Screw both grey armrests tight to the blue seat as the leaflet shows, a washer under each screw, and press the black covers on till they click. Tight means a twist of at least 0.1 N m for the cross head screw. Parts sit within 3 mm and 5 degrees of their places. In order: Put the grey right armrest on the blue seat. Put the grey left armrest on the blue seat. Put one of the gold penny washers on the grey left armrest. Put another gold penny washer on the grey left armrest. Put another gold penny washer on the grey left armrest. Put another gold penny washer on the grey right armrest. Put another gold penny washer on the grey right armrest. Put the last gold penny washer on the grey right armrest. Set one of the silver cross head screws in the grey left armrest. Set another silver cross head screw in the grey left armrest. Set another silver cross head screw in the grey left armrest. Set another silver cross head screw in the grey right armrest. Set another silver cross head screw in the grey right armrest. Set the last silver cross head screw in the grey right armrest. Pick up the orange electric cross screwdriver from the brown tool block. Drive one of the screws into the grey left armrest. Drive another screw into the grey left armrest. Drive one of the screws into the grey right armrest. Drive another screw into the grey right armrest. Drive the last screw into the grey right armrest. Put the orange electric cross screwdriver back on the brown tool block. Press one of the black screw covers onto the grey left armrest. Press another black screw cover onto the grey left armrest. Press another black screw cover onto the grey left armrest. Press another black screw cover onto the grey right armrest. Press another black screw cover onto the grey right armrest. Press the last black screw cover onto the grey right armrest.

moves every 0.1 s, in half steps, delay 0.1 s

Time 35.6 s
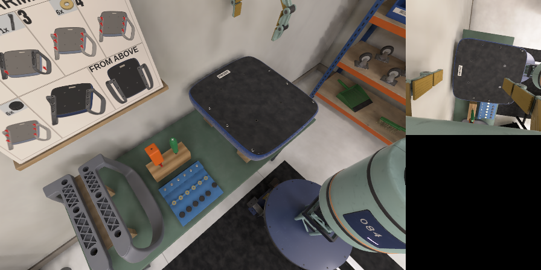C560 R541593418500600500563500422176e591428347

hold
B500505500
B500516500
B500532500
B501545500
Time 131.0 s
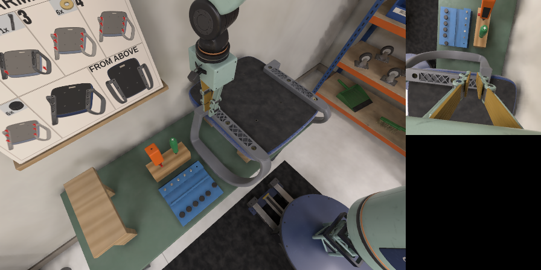C560 R501637359499600500438499578020e560458320

R475548418
R470566432
R467580446
R465582453
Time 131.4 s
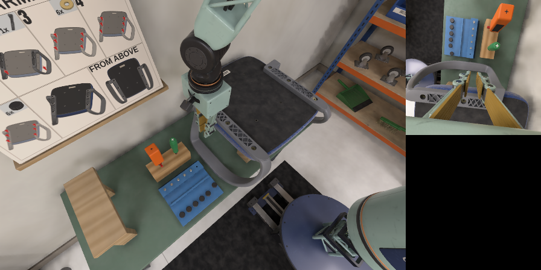C560 R496646341500600501438499578020e551461311

R464584456
R461584455
R463584454
R464584456
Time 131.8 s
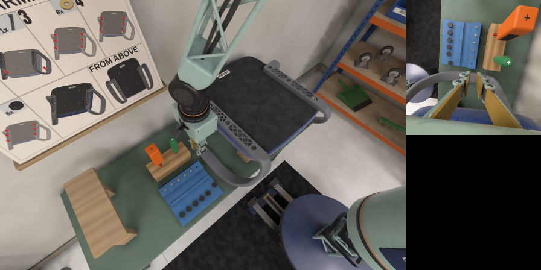C560 R489664331501600500438501579020e538475308

R468582461
R473580468
R482566481
R491550493
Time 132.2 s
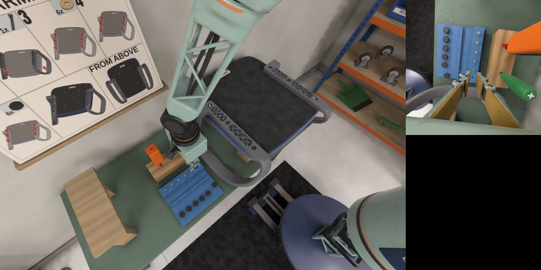C560 R482681322501600500438501579020e527490304

R497526499
hold
hold
hold
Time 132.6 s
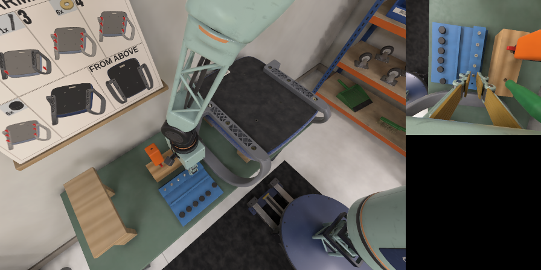C560 R481688321500600500438500578020e524495305

R501510502
R503518501
R503520501
R500514500
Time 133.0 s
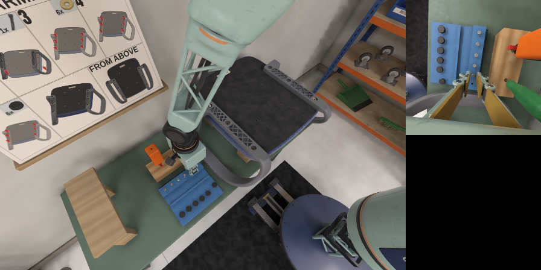C560 R481690322500600500438500578020e523497305

hold
R498504501
R498502501500500500480
R500502500
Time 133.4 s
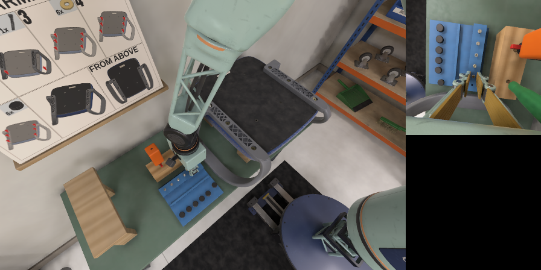C560 R481692322500600500438500578020e522498306

hold
hold
hold
hold
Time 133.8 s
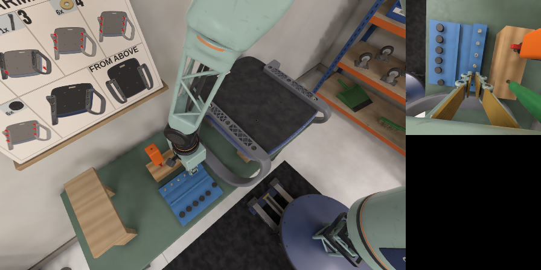C560 R481692322500600500438500578010e522498306

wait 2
R500494500
R500486500
R500478500
R499472503
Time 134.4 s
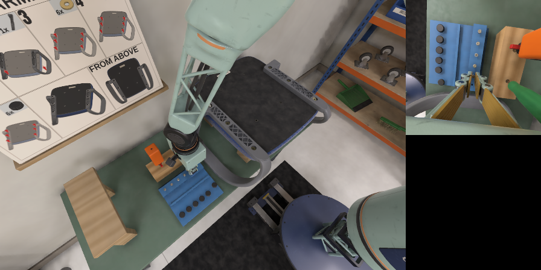C560 R481691322500600500438500578009e523497305

R501462502
R503448503
R512430508
R524416517
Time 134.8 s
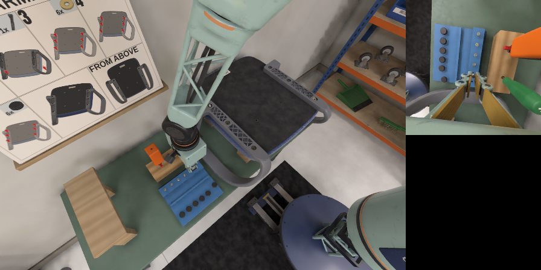C560 R481683322499600500438500578009e526490304

R534410528
R543410535
R547410538
R547408538
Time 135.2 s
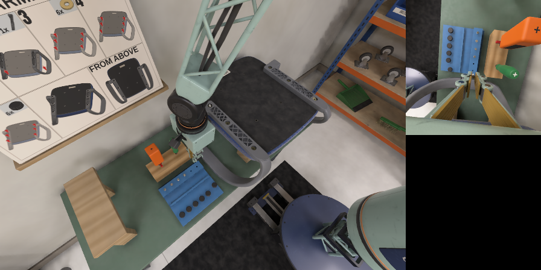C560 R488664327498600500438499579009e537474306

R547410538
R545412540
R548414542
R551420545
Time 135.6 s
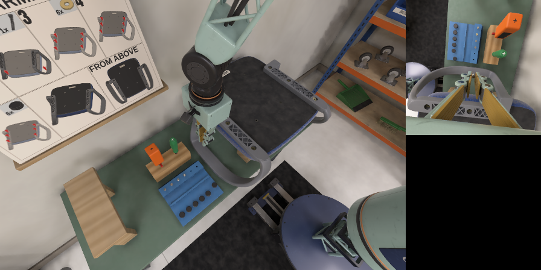C560 R498645335498600500438499578009e552459308

R562442551
R570468559
R569496557
R557514549501500497500
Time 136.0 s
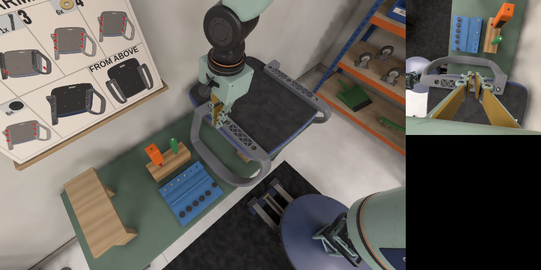C560 R511632346498600499438499578009e565448312

R537530531
R521534516
R507524506
hold
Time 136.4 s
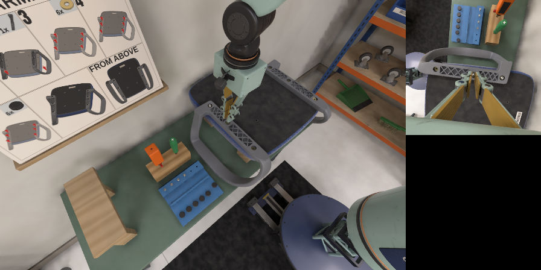C560 R519637353499600499438500578009e568450319

hold
hold
hold
R499502498
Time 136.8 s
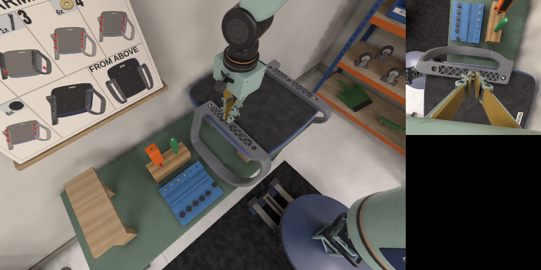C560 R519638354500600500438500578009e567451319

R499506498
R499510498
R500510500
R500510500
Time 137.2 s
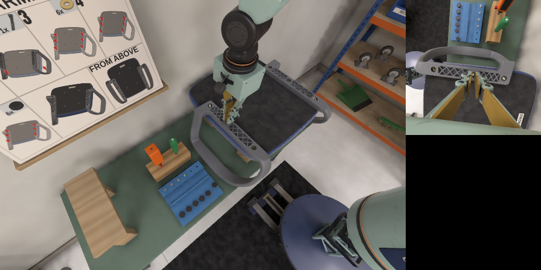C560 R519639353500600500438500578009e566452319

R500510500
R502510499
R502510499
R500510500
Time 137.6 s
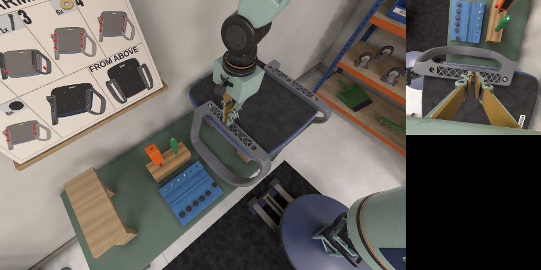C560 R519641353500600500438500578009e565453320

R500510500
R500508500
R500506500
R500504500500500500514
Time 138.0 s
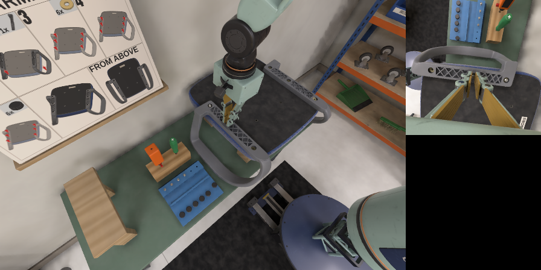C560 R519643353500600500438500578009e564454321

R500502500500500500510
hold
hold
hold
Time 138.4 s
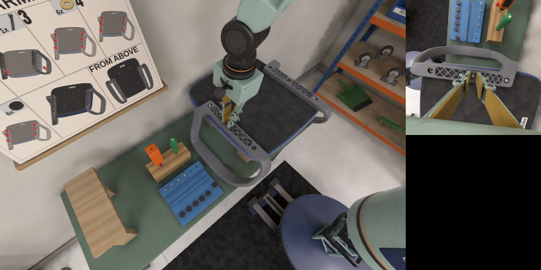C560 R519644353500600500438500578020e564455321

hold
hold
hold
R497480497
R488464492
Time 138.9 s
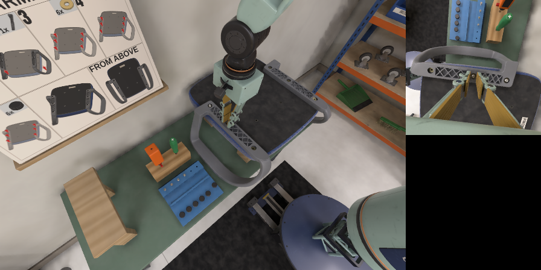C560 R519644353500600500438500578020e564455321

R471464475
R452482458
R434500444
R424516437
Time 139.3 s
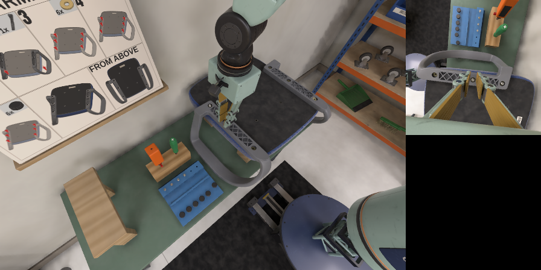C560 R514638348499600500438500579020e564451315

R428544440
R436566445
R441582452
R442586454
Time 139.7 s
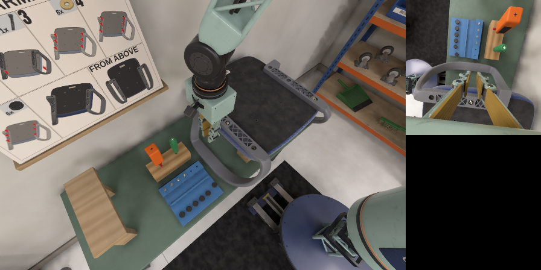C560 R499645336501600500438500579020e551459308

R442586456
R445586457
R444586455
R446584454
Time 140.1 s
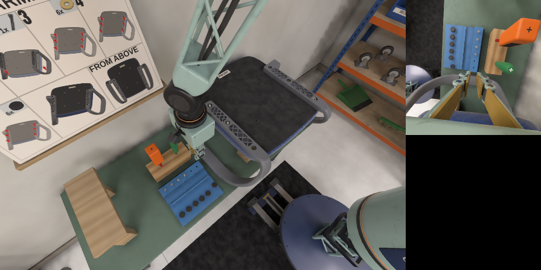C560 R487663326502600500438501578020e536475304

R451582457
R459580464
R472570478
R488556492
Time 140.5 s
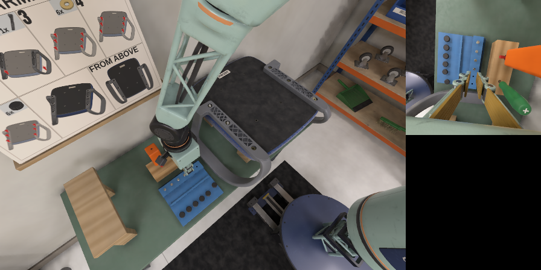C560 R476681317502600500438501578020e524491300

R497530499
hold
R500500500
hold
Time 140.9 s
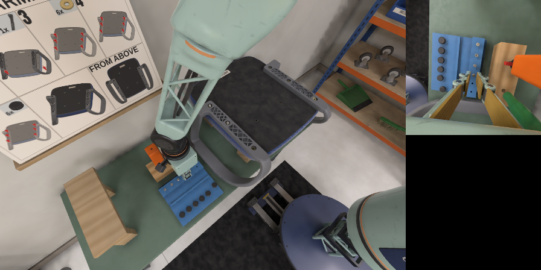C560 R475688316500600500438500578020e521497300

hold
hold
R499508503
R499518503
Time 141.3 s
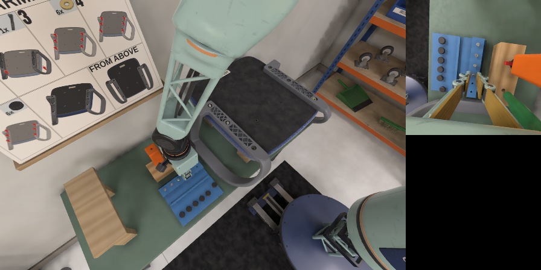C560 R475688316500600500438500578020e521497300

R498520501
R500512500
R500506500
R500506500
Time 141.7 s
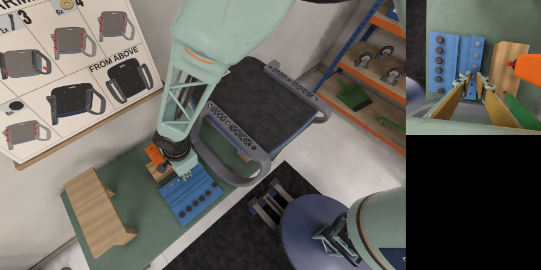C560 R474692316500600500438500578020e520499300

hold
hold
R500498500500500500480
hold
R500500500
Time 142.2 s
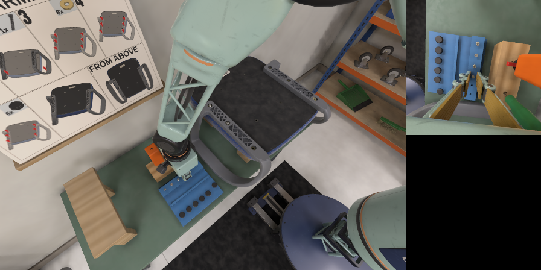C560 R474692316500600500438500578020e520500301

hold
hold
hold
R502496499
R502488499
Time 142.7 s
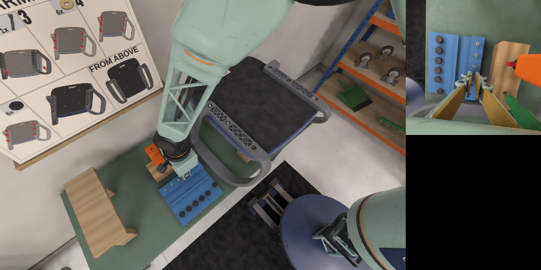C560 R474692316500600500438500578009e520500300

R501480502
R501472502
R500460500
R503446501
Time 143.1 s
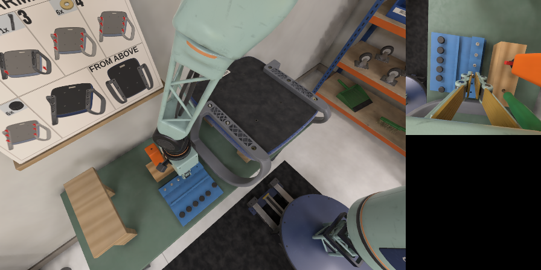C560 R475688316499600500438500578009e521497300

R520432501
R538422505
R557418510
R571420512
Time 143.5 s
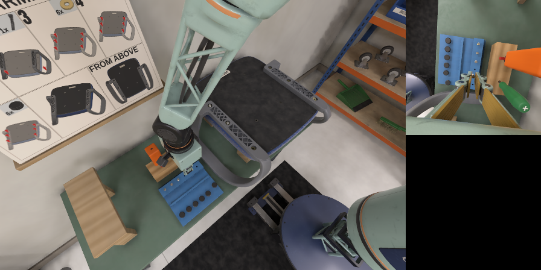C560 R478675317498600500438499578009e528484299

R577422511
R576422509
R574424510
R573422513
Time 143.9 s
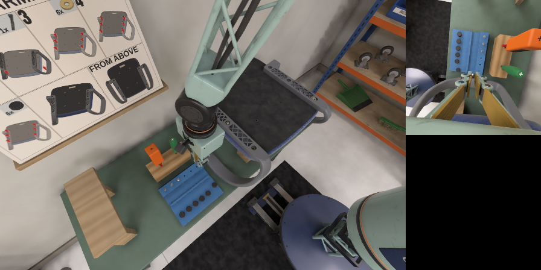C560 R494658319497600500438498578009e541466300

R573422511
R577424511
R581430510
R586440512
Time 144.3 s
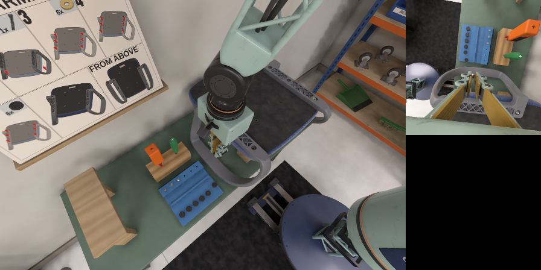C560 R509641321498600500438498578009e557450300

R595462513
R602484515
R593504514
R575514512
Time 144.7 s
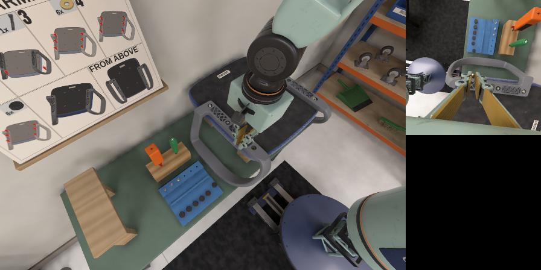C560 R529632324498600500438499578009e571439301

R546526508
R523532504
R507524502
hold
